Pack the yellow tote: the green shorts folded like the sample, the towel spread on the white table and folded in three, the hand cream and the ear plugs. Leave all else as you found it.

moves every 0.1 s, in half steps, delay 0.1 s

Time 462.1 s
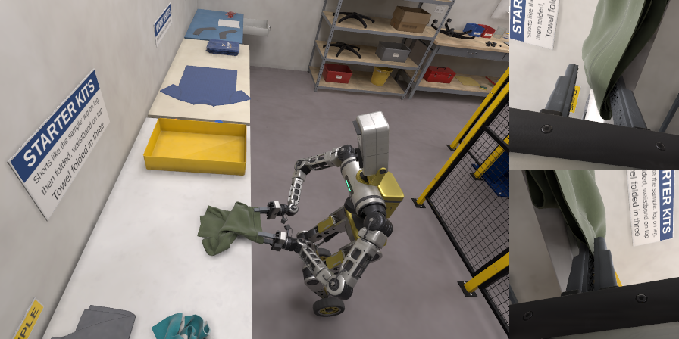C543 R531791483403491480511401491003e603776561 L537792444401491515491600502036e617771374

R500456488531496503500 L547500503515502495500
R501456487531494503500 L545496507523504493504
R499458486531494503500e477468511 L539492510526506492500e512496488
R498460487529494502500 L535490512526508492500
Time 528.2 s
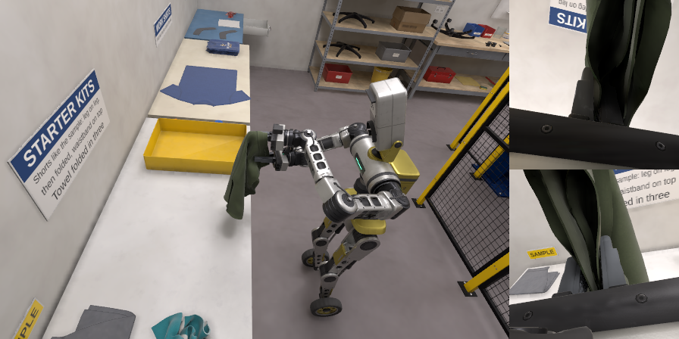C543 R520684467401495488488500599012e584726534 L513660471402512515485500401004e587667395

hold
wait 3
R499500502
hold
hold
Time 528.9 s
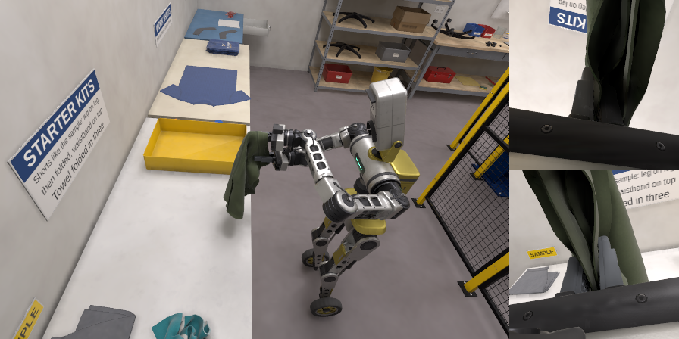C543 R519684467401495488488500599011e584726534 L513660471402512515485500401004e587667395

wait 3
R502502501
R503506499
R503510499
R503512499
R504514500
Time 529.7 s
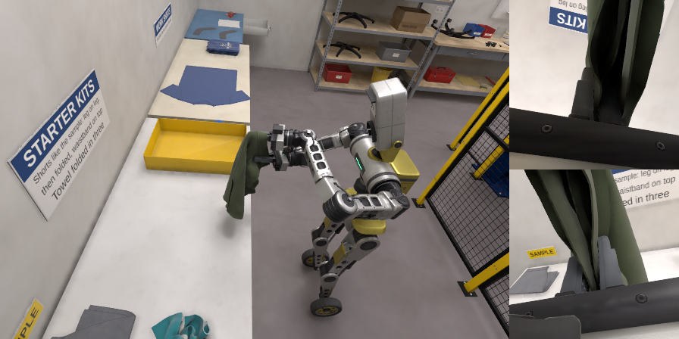C543 R520685467401495488488500599011e584727534 L513660471402512515485500401004e587667395

R504516500e502504508
R503516499
R503514499
R503512499
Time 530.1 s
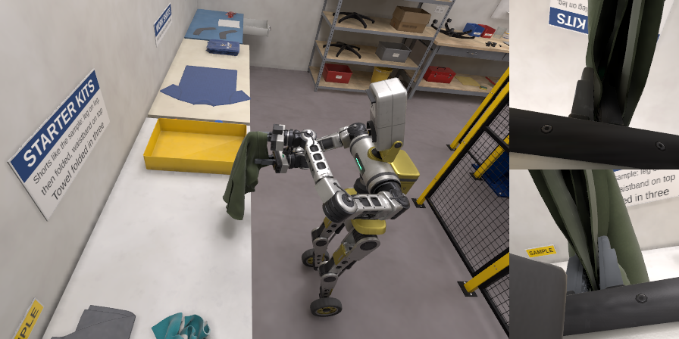C543 R520688467401495488488500599011e585728536 L513660471402512515485500401004e587668395

R503510499
hold
R502504501
hold
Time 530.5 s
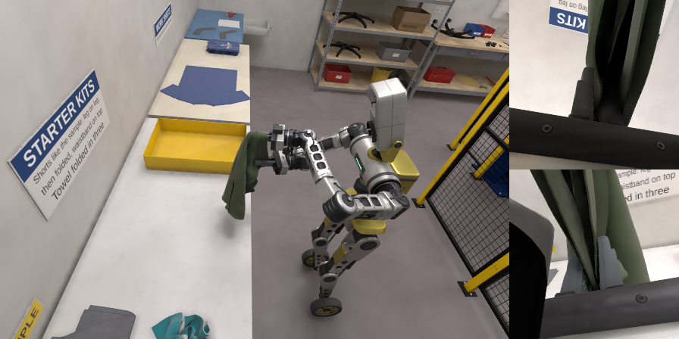C543 R521690467401495488488500599011e585729536 L513660471402512515485500401004e587668395

hold
hold
hold
hold
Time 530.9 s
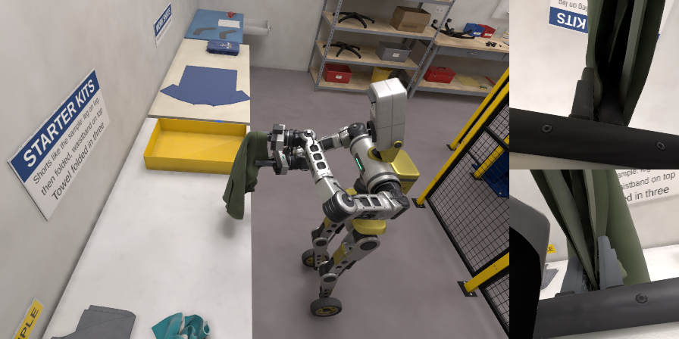C543 R521690468401495488488500599011e585729536 L513660471402512515485500401004e587668395

hold
hold
hold
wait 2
R500500500500500500495
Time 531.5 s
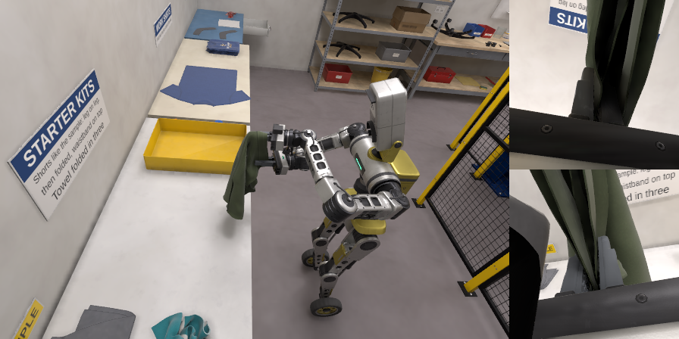C543 R521690468401495488488500599011e585729536 L513660471402512515485500401004e587668395

R500500500500500500495
R500500500500500500495
hold
hold
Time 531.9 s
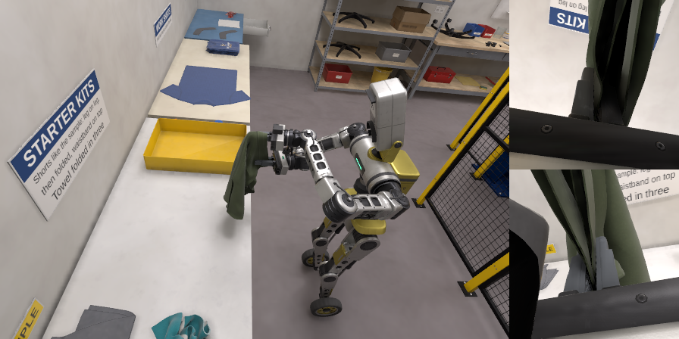C543 R521690468401495488488500599006e585729536 L513660471402512515485500401004e587668395

hold
hold
hold
hold
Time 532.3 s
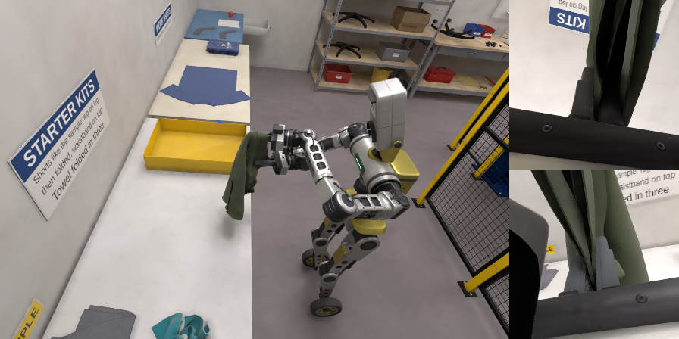C543 R521690468401495488488500599006e585729536 L513660471402512515485500401004e587668395

hold
hold
hold
hold
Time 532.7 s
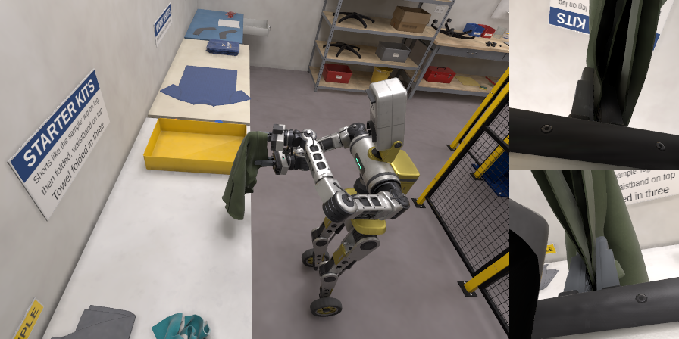C543 R521690468401495488488500599006e585729536 L513660471402512515485500401004e587668395

hold
hold
hold
hold
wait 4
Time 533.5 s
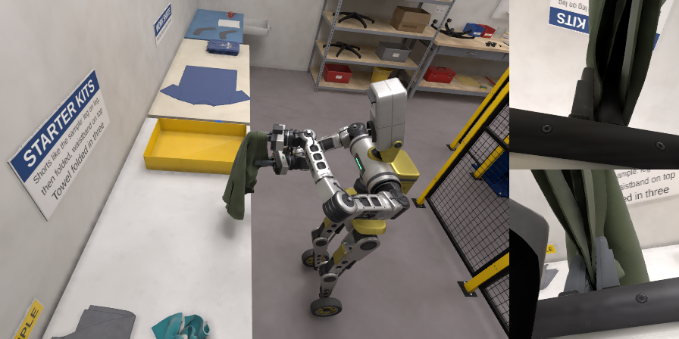C543 R521690468401495488488500599006e585729536 L513660471402512515485500401004e587668395

hold
hold
hold
hold
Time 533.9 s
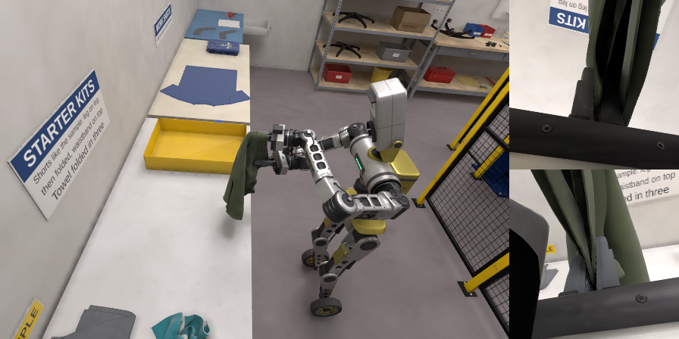C543 R521690468401495488488500599006e585729536 L513660471402512515485500401004e587668395

hold
hold
hold
hold
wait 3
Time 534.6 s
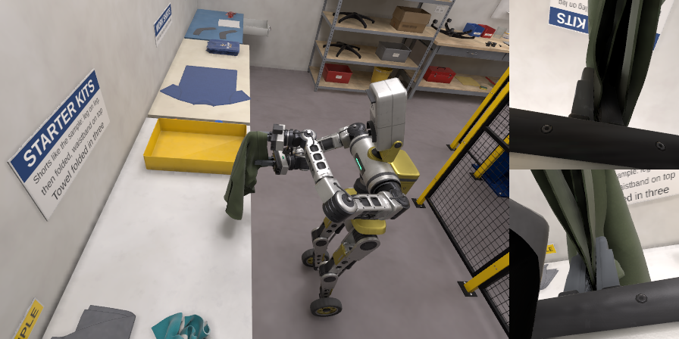C543 R521690468401495488488500599006e585729536 L513660471402512515485500401004e587668395

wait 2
R500496504507500500500 L499494497507498500500
R499490509513500501500 L498488492513496498500
R498486511518498502500 L498486492516496496500
R498486511520498503500 L497486489518496494500
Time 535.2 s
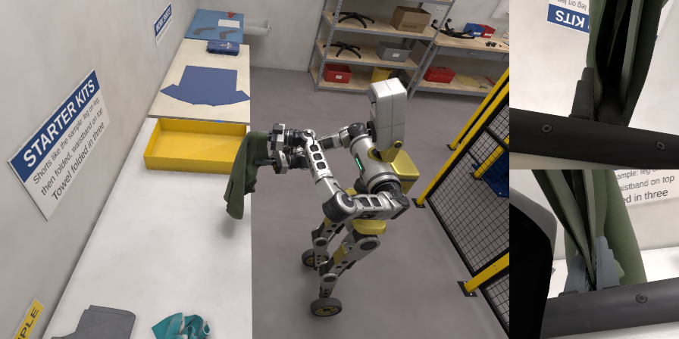C543 R521688469401495487488494599006e584727538 L513658470402512514487506401004e587668395

R499486513521498501500 L497488489519494495500
R498484515522500499500 L497488489519494495500
R498482515522500499500 L497486489522494495500
R500480516523498500500 L498488487523492493500
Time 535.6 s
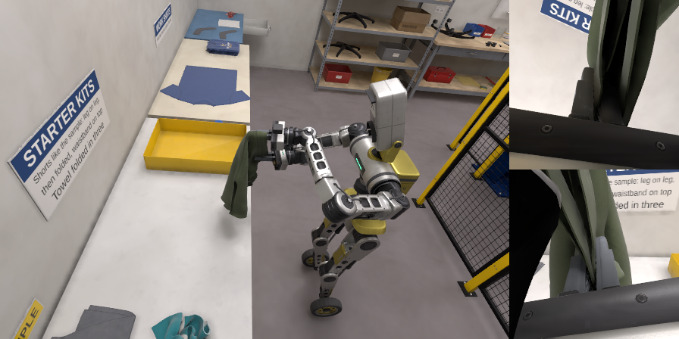C543 R520685471401497486487479597006e583723542 L512656468402514512491521403004e587669395

R500480516524498499500 L498490487524492491500
R500478516525498497500e489462526 L497490489524492491500
R501478514527496498500 L498490487525490490500
R501478517528496496500 L500492488527490491500
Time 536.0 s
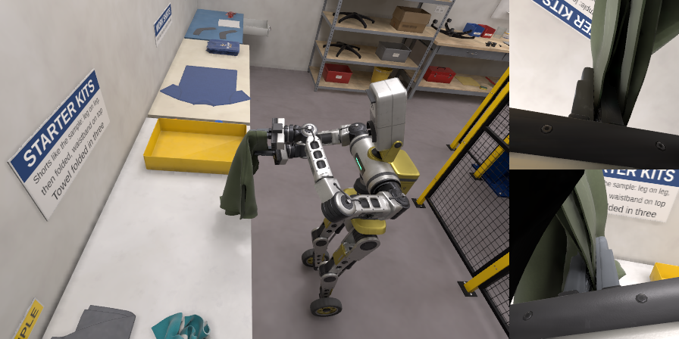C543 R520681475401500484485462591006e580716547 L512654465402518509499539408004e586669396

R501478517528496496500 L500494488527490491500
R501476517529496494500 L500494488527488491500
R502476515529496494500 L500496488528488489500
R501474517529496494500 L502496489528486489500
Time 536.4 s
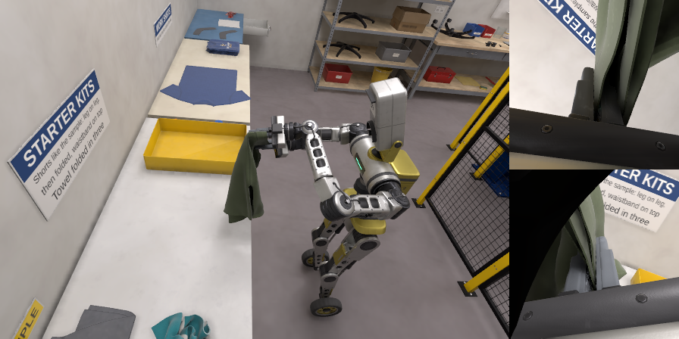C543 R520676478402507481481444580006e579708551 L512653462403524505510557418004e585669397

R500474516527494493500 L503498488528486489500
R500474516529494492500 L505498489528486489500
R501476514529492492500 L504502490526484488500
R503476514529492492500 L505502491526484488500e499494509
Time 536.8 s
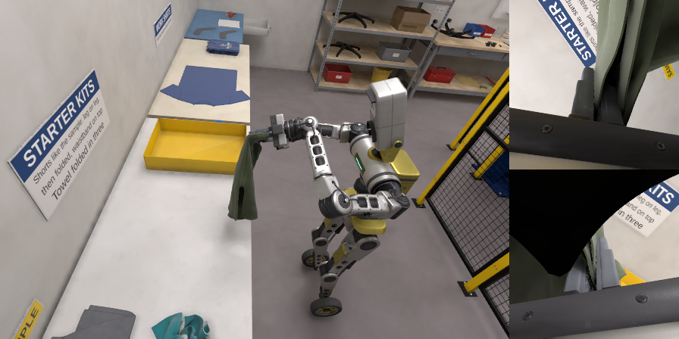C543 R520671482403516480474429566006e578699554 L512652460405531501523571434004e585669400

R503476514528490489500 L507504493527486486500
R504478512527488486500 L511502493527488486500
R505480510526488485500 L512504496526486485500
R507480511524488484500 L512506496524486484500
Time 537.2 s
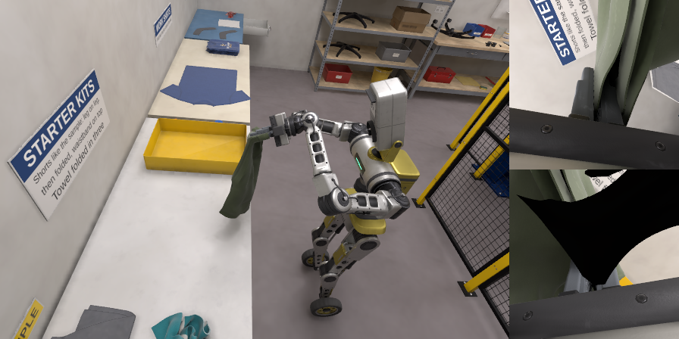C543 R521666484407529477463420547006e578691556 L514653458409541498536580452004e584669402

R508480510524486484500 L514506497523486486500
R509482508522484483500 L518508497521486485500
R507484507519484484500 L518508497519486484500
R509484505519486484500 L517508499519486484500
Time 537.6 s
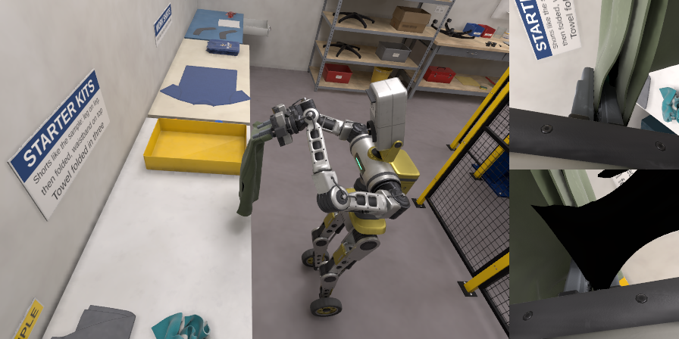C543 R522663486414544473450419529006e579683556 L517655458414551497550582470004e584668404

R509486505519486484500 L519506500518484483500
R509486505517486484500 L521506501518486483500
R509488505514486485500 L521506501515486483500
R507488504514486485500 L521506501514486485500e504488505
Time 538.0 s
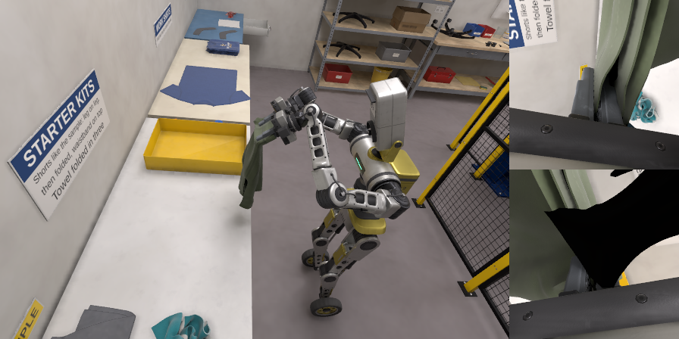C543 R524660487423557471438422513006e579677554 L521656458421562496562578487004e583667407

R505490503513486487500 L519504500513486487500e509476501
R506490501512488488500 L517504499510488487500e510474499
R505494503507494493500 Le505484499
L504500500502498497500
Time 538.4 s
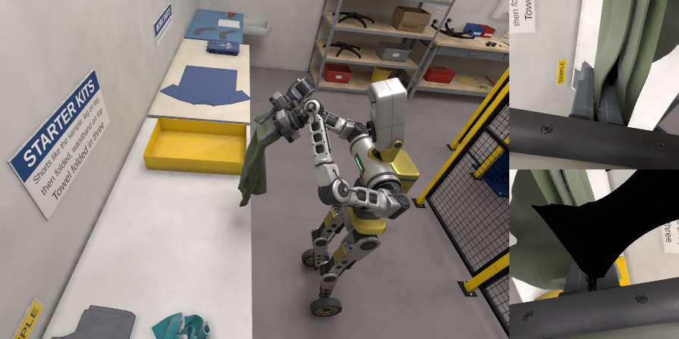C543 R525658488431566470431428500006e579673552 L525657458428569494569572500004e585663408

hold
R500500500
hold
hold
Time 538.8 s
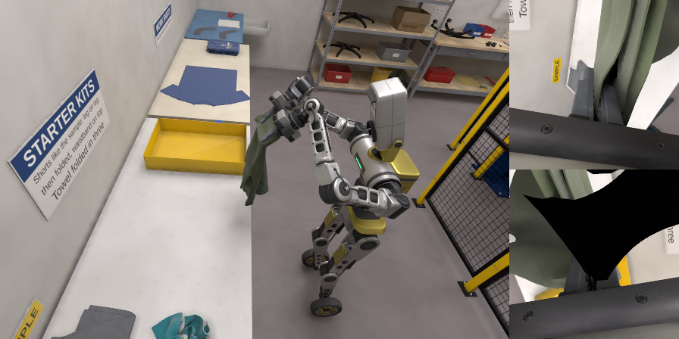C543 R525658488432567470430428500006e579673552 L525657458429570494570572500004e585663408

L500500500
hold
hold
hold
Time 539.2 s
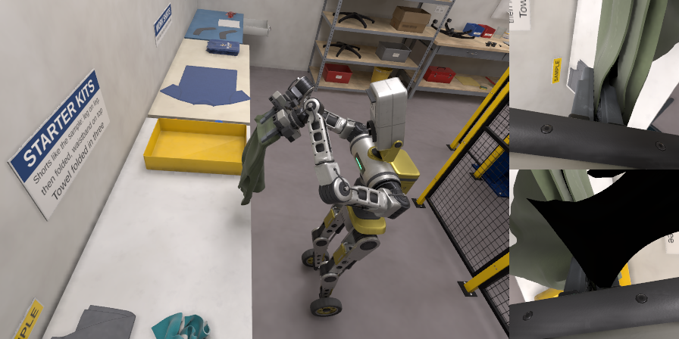C543 R525658488432567470430428500006e579673552 L525657458429570494570572500004e585663408

hold
hold
hold
hold
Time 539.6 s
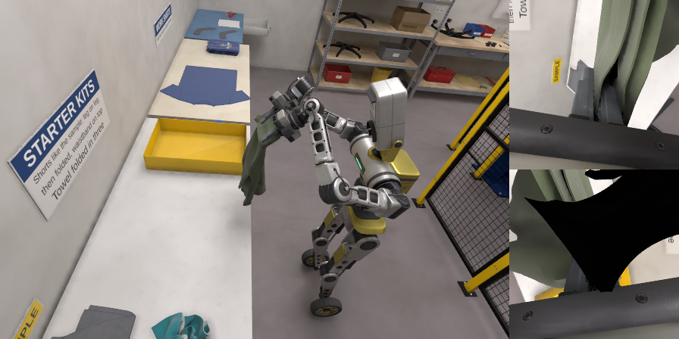C543 R525658488432567470430428500006e579673552 L525657458429570494570572500004e585663408

hold
hold
hold
hold
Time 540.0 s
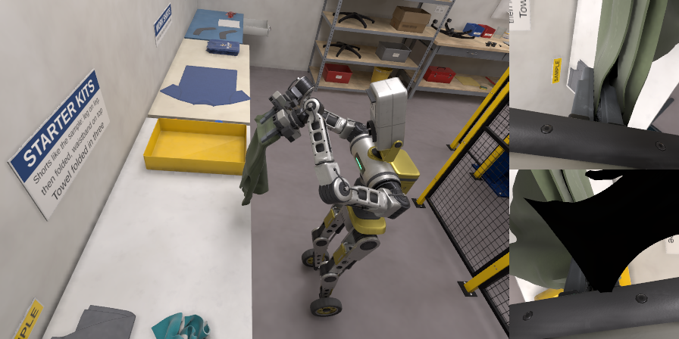C543 R525658488432567470430428500006e579673552 L525657458429570494570572500004e585663408

hold
hold
hold
hold
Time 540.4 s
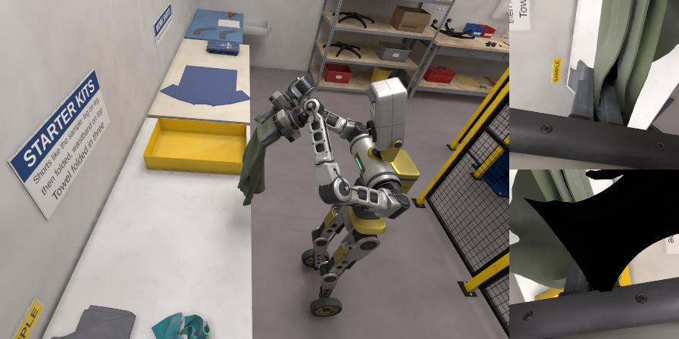C543 R525658488432567470430428500006e579673552 L525657458429570494570572500004e585663408

hold
hold
hold
hold
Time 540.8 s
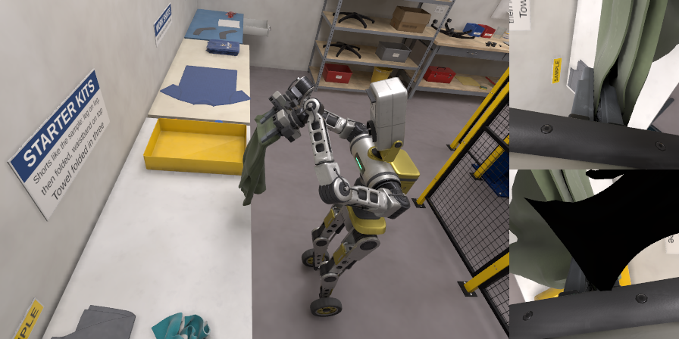C543 R525658488432567470430428500006e579673552 L525657458429570494570572500004e585663408

hold
hold
hold
hold
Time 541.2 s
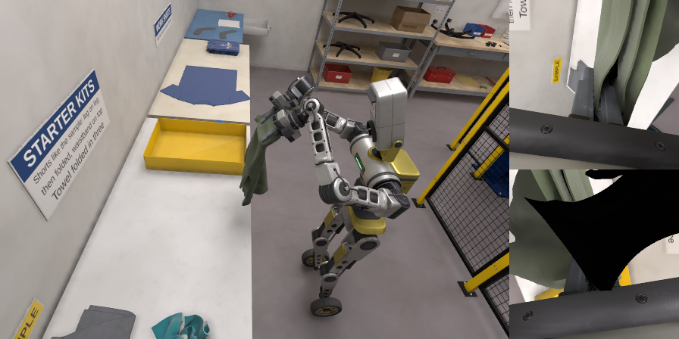C543 R525658488432567470430428500006e579673552 L525657458429570494570572500004e585663408

hold
hold
hold
hold
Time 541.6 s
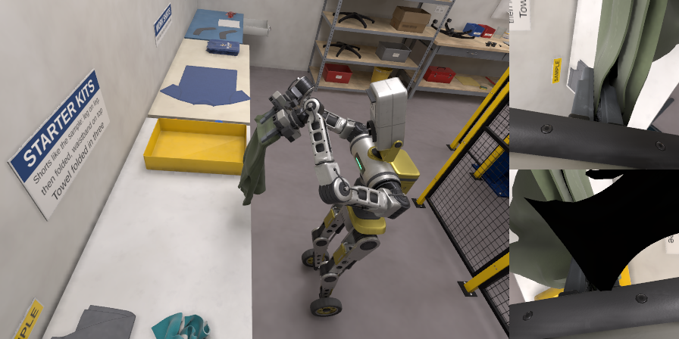C543 R525658488432567470430428500006e579673552 L525657458429570494570572500004e585663408

hold
hold
hold
hold
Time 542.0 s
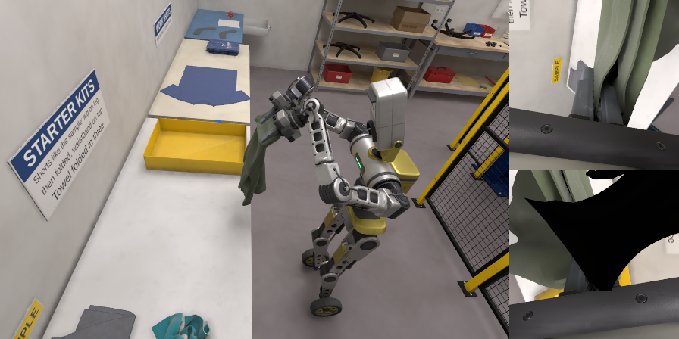C543 R525658488432567470430428500006e579673552 L525657458429570494570572500004e585663408

hold
hold
hold
hold
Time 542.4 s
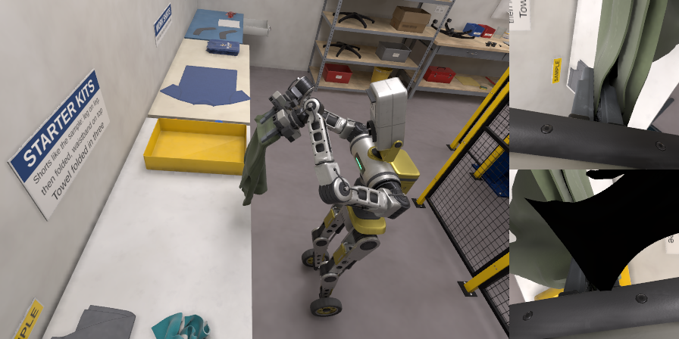C543 R525658488432567470430428500006e579673552 L525657458429570494570572500004e585663408

hold
hold
hold
hold
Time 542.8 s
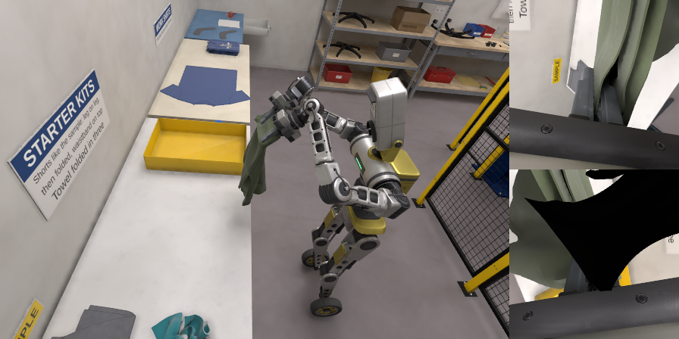C543 R525658488432567470430428500006e579673552 L525657458429570494570572500004e585663408

hold
hold
hold
hold
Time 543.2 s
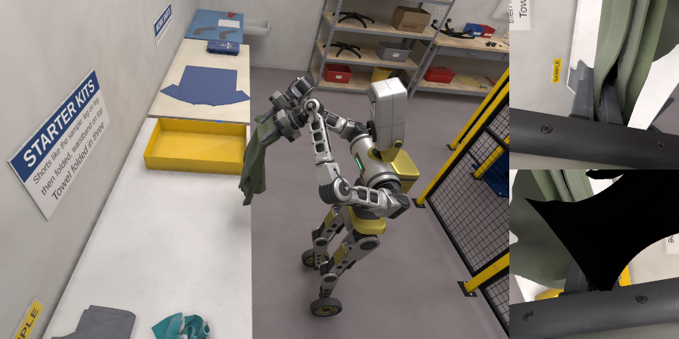C543 R525658488432567470430428500006e579673552 L525657458429570494570572500004e585663408

hold
hold
hold
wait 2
B500500499
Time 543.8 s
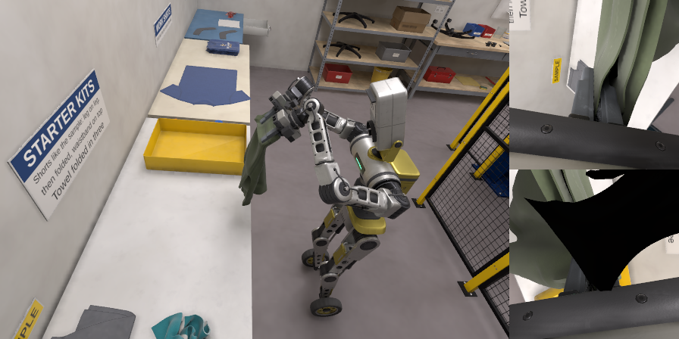C543 R525658488432567470430428500006e579673552 L525657458429570494570572500004e585663408

B501500494
B502500485
B502500475
B503500466
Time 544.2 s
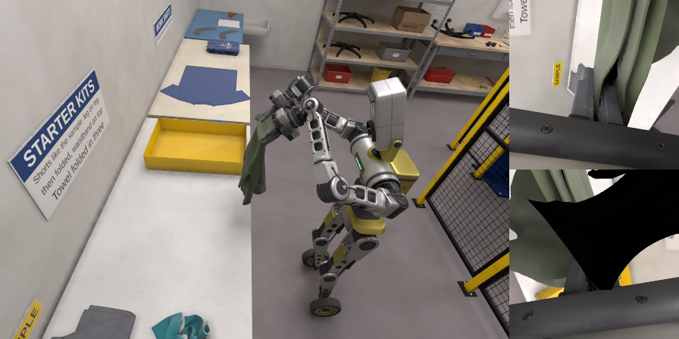C543 R525658493431567473430428503006e582673556 L524657464428570497570572497004e581663411

R501498503 L501500503 B504500459
L501500503 B505500451
R501500503 B505500444
B506499437
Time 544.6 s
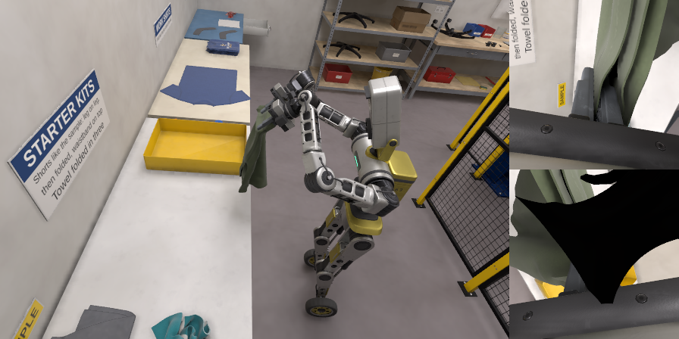C543 R527658513427567483431428512006e592673567 L521658484429570507569572487004e571663423

R502498504 L502498501 B506499431
B507499427
B507500423
B507500420
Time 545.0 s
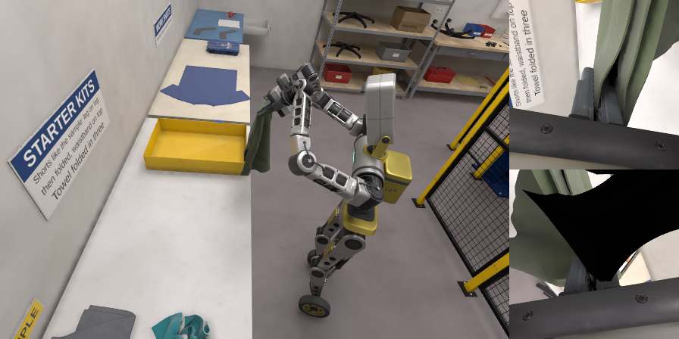C543 R535658542426567499435428527006e610673580 L523657515432570522564572473004e559663445

L502500501 B507500418
B508499417
B508499417
B508499418
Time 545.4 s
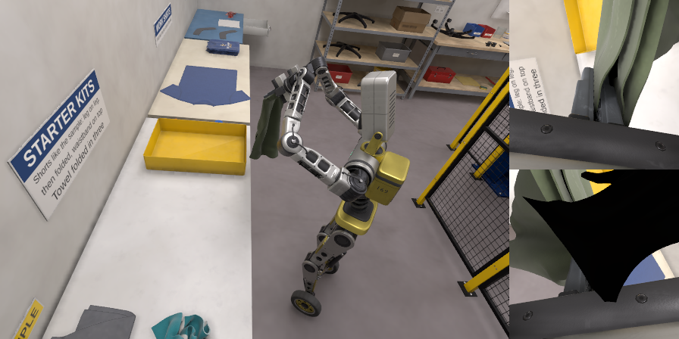C543 R551658572428567517444428542006e634673591 L534658549440570538556571458004e551663472

B507500420
B507500423
B507500428
B507499433
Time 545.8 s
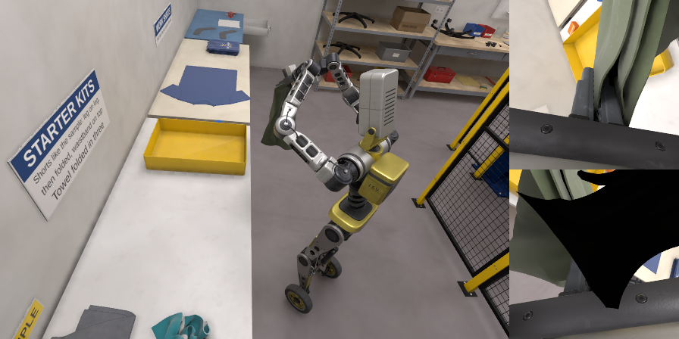C543 R573658596434567534455428553006e657673595 L550657577450570551545572446004e549663498

B506499438
L499498497 B505500445
B504500452
R498498496 B503500460
